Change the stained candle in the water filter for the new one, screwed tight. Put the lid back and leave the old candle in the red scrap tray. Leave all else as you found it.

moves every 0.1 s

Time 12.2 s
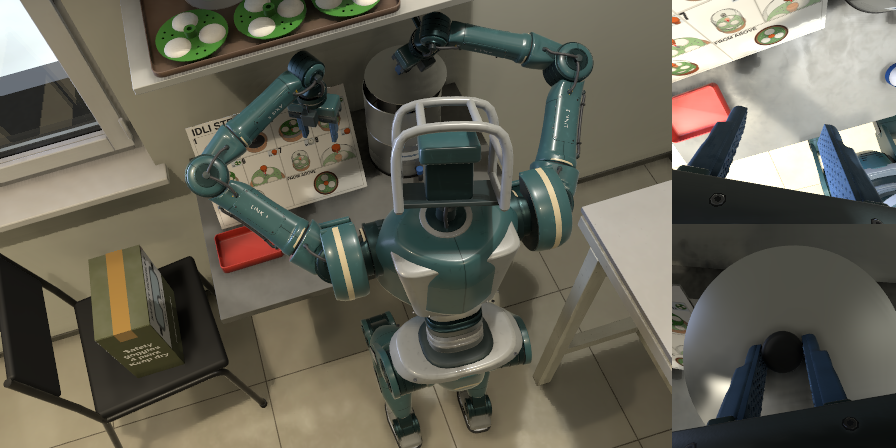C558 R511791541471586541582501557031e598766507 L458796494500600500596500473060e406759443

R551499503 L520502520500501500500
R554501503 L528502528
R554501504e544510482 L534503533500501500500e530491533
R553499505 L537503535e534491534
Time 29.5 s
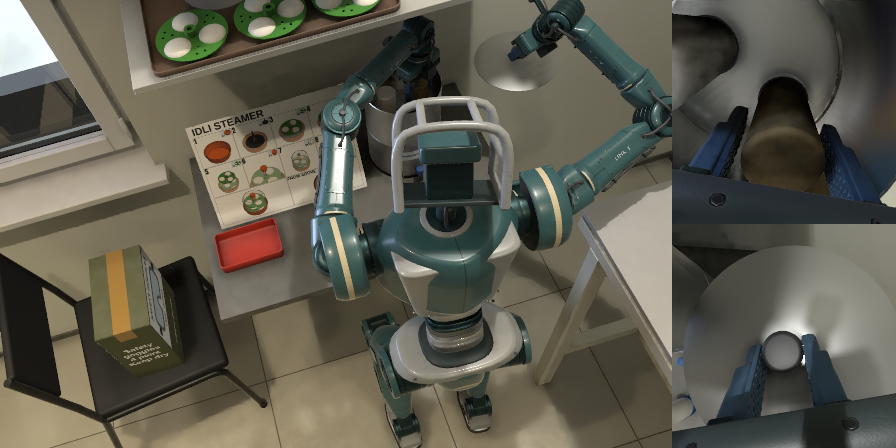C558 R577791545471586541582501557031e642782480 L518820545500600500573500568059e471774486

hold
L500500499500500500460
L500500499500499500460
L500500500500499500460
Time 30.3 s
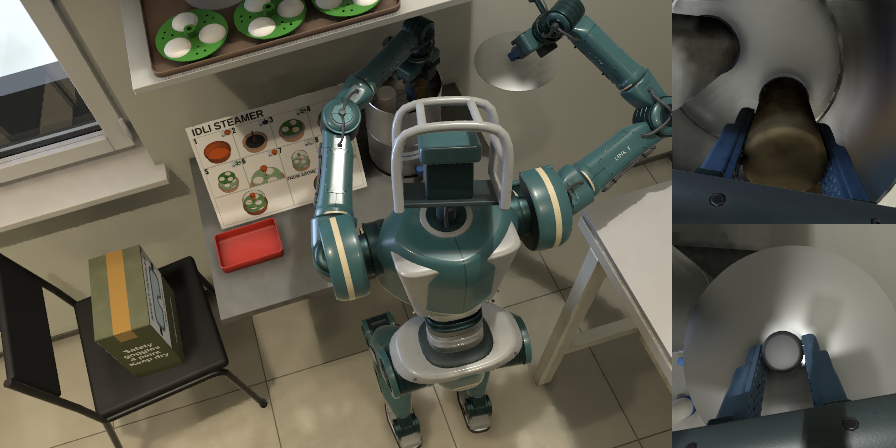C558 R577791545471586541582501557031e642782480 L518820545500600500566500575049e472773486

L500499501500445500500
L500499501500443500500
L500499500500443500500
L500499500500443500500
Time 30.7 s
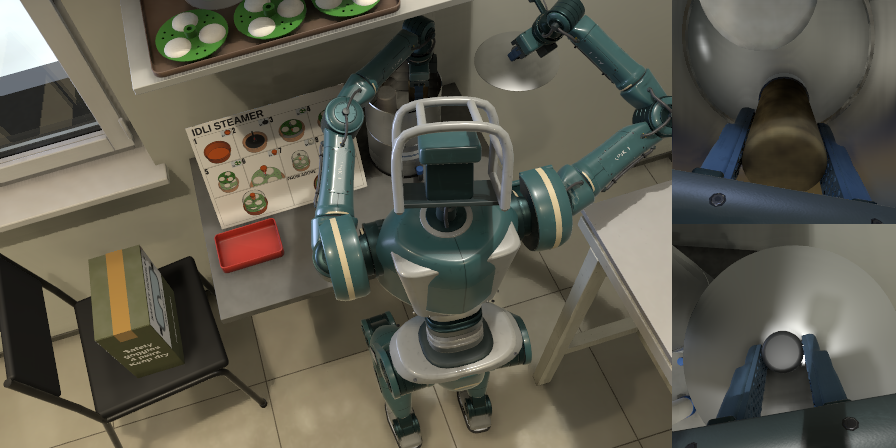C558 R577791545471586541582501557031e642782480 L518820545500600500492500600049e473772485

L500499500500442500500
L500499500500443500500
L500499499500442500500
L500499499500443500500
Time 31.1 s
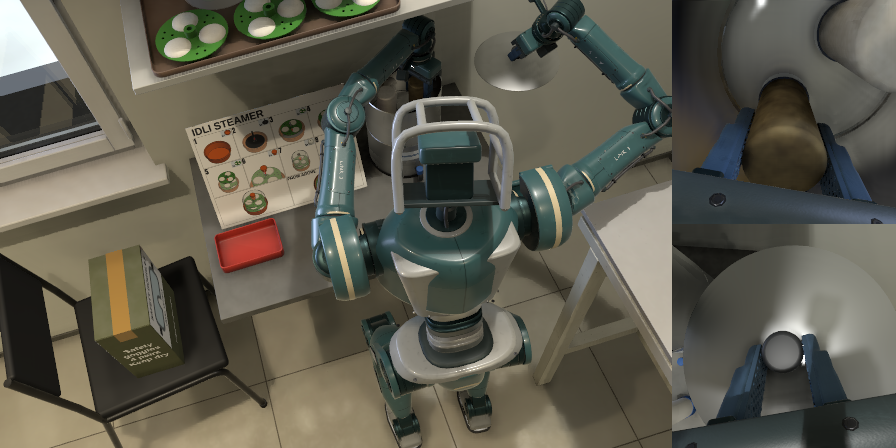C558 R577791545471586541582501557031e642782480 L518820545500600500421500561049e473771485

L500499499500443500500e502493497
L500499499500443500500
L500499499500443500500
L500499499500443500500
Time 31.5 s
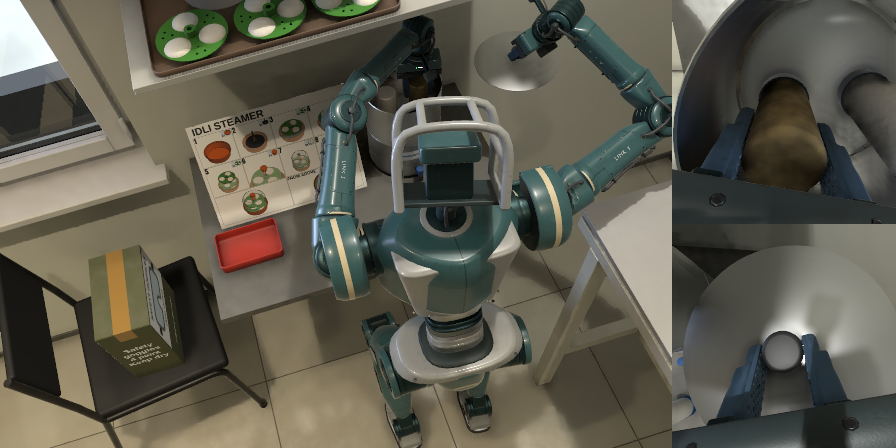C558 R577791545471586541582501557031e642782480 L518820545500600500401500483049e474769484

L500499499500442500500
L501499499500443500500
L501499499500443500500
L501499499500443500500
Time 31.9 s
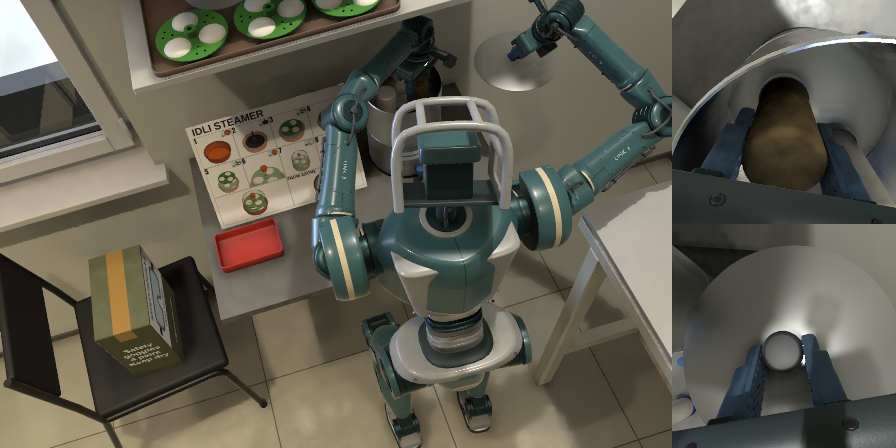C558 R577791545471586541582501557031e642782480 L517820545500600500445500416049e474767483

L501500499500442500500
L501500499500443500500
L501500500500443500500
L501500500500446500500
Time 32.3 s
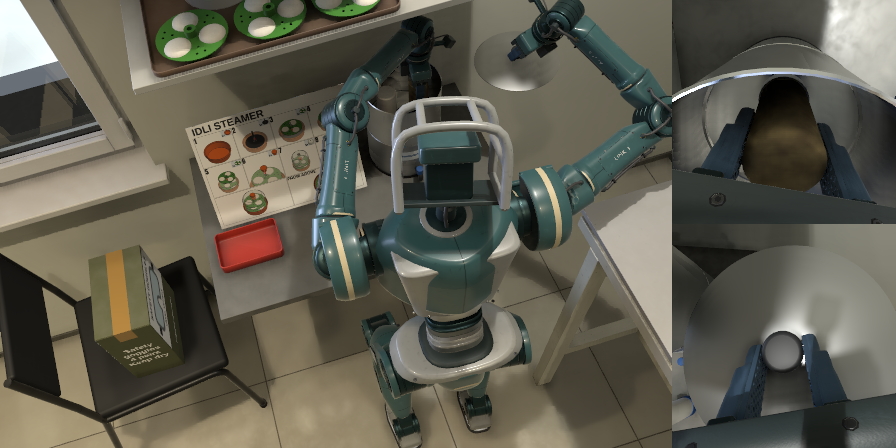C558 R577791545471586541582501557031e642782480 L517820545500600500525500403049e475766483

L501500500500465500500
hold
hold
hold
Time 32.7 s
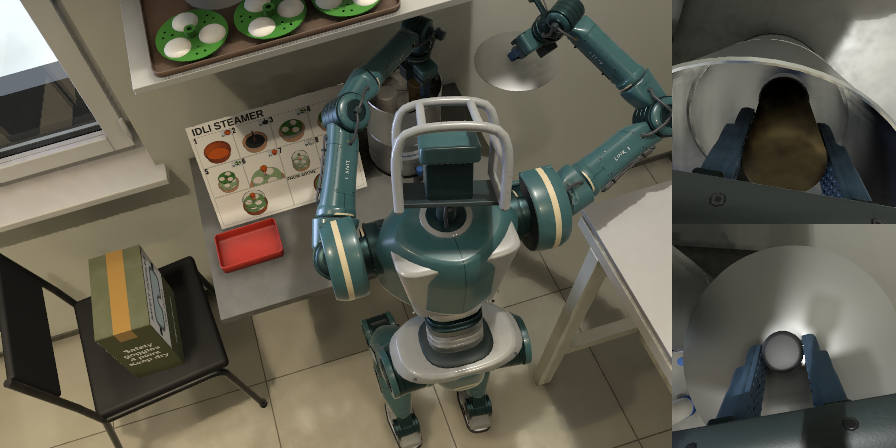C558 R577791545471586541582501557031e642782480 L517820545500600500553500415049e475765482

L501500500500500500514
L501500500500500500510
hold
hold
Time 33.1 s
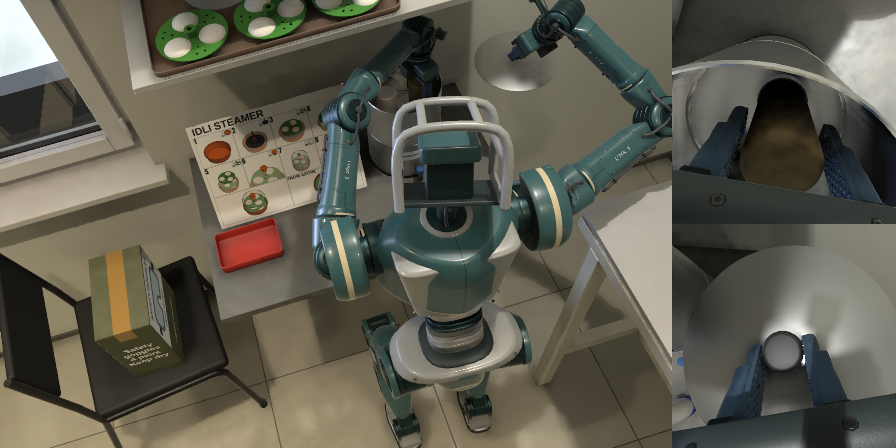C558 R577791545471586541582501557031e642782480 L518820545500600500553500415059e476765482

L499500500500513500500e502498499
L499500500500535500500
L500500500500551500500
L500500500500557500500
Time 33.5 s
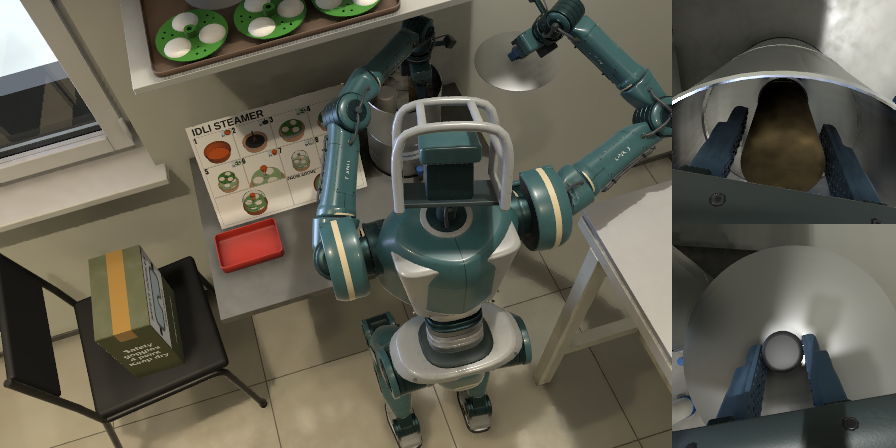C558 R577791545471586541582501557031e642782480 L518820545500600500504500400059e476765482

L500500500500557500500
L500500500500557500500
L500500500500557500500
L499500500500558500500
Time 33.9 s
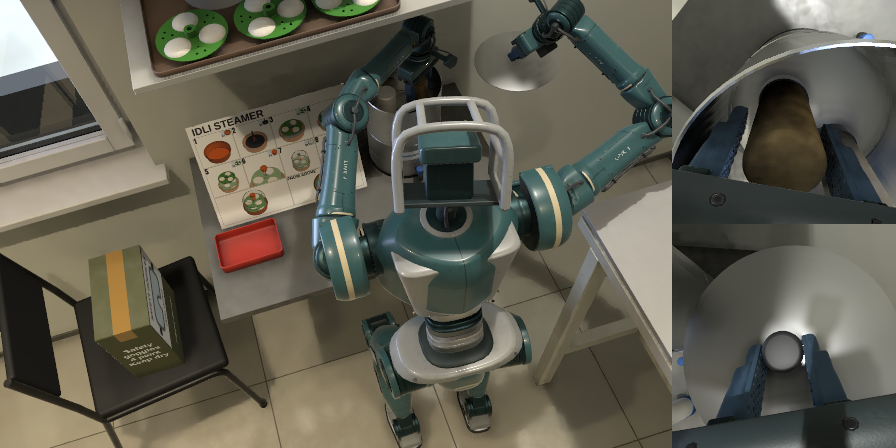C558 R577791545471586541582501557031e642782480 L518820545500600500429500430059e475768483

L499500500500558500500
L500500500501557500500
L501500500501557500500
L501501500500558500500
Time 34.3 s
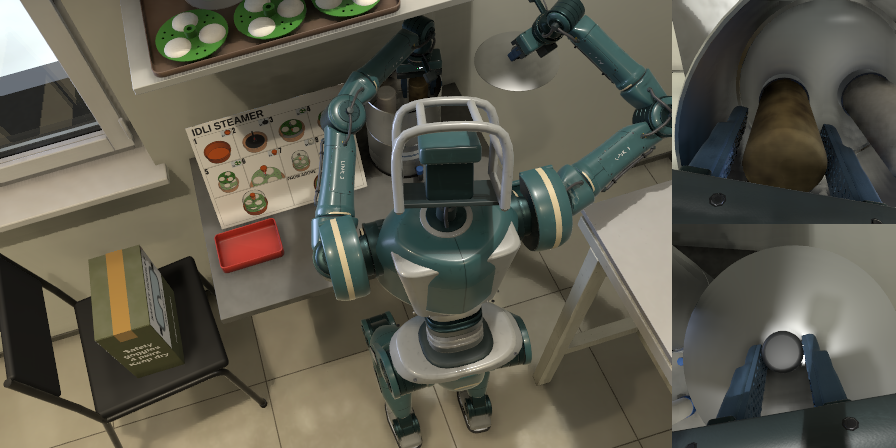C558 R577791545471586541582501557031e642782480 L518820545500600500400500505059e473769484

L500501500500557500500
L500500500500557500500
L500499500500558500500
L500500500500557500500
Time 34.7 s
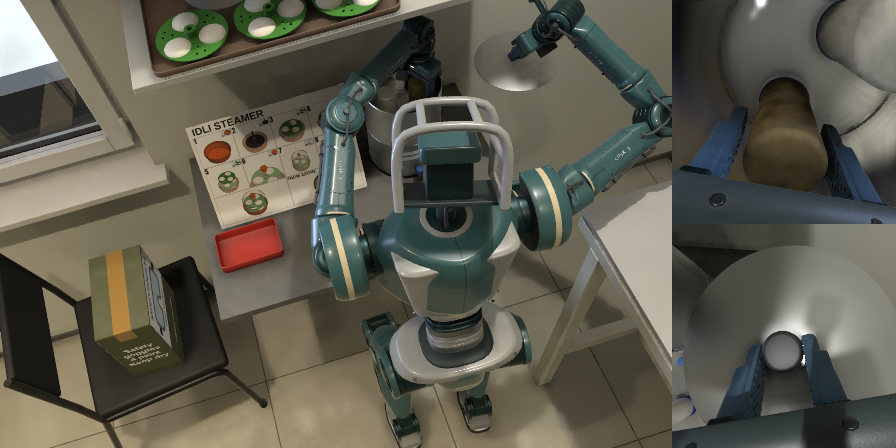C558 R577791545471586541582501557031e642782480 L518820545500600500436500577059e473771485

L500500500500557500500
L499500499500557500500
L500499499500558500500e499500500
L500499500500558500500
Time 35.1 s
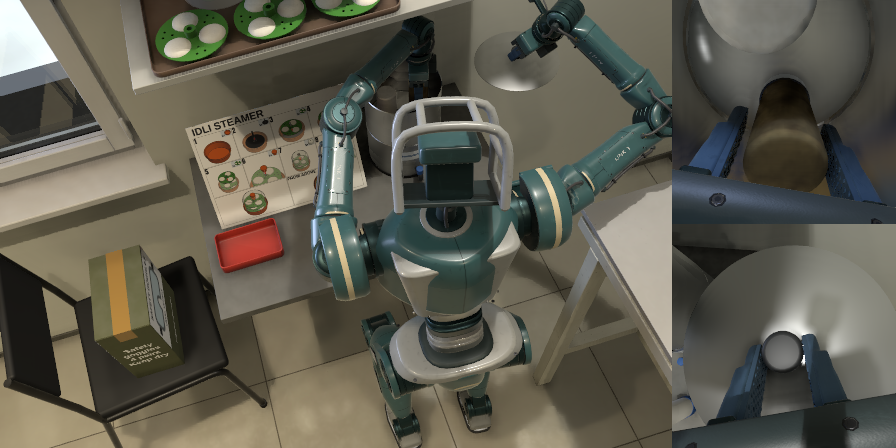C558 R577791545471586541582501557031e642782480 L517820545500600500513500599059e472772485

L501499500500557500500
L500500500500557500500
L500501500500545500500
L500501500500523500500
